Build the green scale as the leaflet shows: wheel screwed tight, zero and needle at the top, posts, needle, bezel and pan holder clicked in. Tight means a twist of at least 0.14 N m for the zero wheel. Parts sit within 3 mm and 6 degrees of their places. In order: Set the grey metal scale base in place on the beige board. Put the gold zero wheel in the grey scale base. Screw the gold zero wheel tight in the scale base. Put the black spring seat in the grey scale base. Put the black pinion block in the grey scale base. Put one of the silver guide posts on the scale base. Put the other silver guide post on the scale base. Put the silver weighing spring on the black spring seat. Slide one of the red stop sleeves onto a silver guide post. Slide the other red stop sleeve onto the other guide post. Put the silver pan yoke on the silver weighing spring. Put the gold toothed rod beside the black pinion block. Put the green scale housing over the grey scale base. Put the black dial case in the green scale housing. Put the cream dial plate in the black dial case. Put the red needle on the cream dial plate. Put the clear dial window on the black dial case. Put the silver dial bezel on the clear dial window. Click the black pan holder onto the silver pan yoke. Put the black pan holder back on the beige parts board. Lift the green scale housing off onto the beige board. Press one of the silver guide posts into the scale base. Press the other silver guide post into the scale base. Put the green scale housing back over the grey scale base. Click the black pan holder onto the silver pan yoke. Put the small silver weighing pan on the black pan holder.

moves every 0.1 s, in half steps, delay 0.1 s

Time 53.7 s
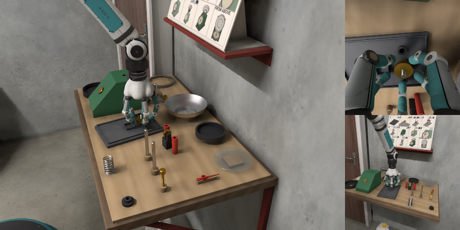C530 R471638491500600500592500460052t500466646i532490647m520527647r480527646l467489647e405499477

R497498499500396500500
R497498499502394499500
R499498498502394499500
R499498498499396498500
R497498499499396498500
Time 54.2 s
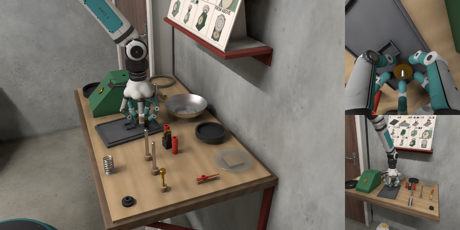C530 R471638491500600501583499555052t500466646i532490647m520527647r480527646l467489647e405499477

R498498501500396500500
R499498498500396500500
R499498498500394500500
R497498499499394498500
R497498499499398498500
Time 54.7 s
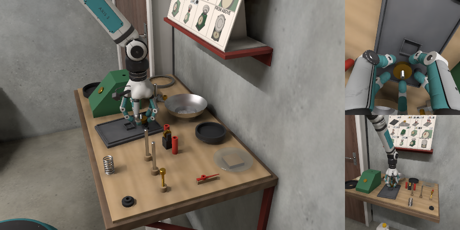C530 R471638491500600501500499600052t500466646i532490647m520527647r480527646l467489647e405499477

R498498501500432500500
R498498501500474500500
R497498499
R499496498500500500500
hold
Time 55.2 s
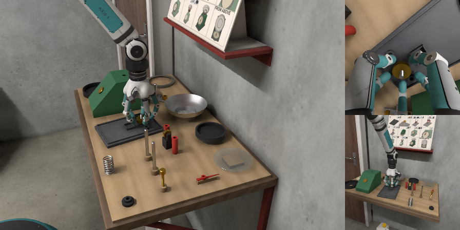C530 R471638491500600500451500587052t500466646i532490647m520527647r480527646l467489647e405499477

Ri499500500m499499500r500499500l501500500
R500502500t500504500i496501500m497497500r502497500l504502500
R500504500i495501500m497496500r503496500l505502500
Rt500504500i495502500m497496500l505502500
Rt500504500i495502500m497496500r503496500l505501500
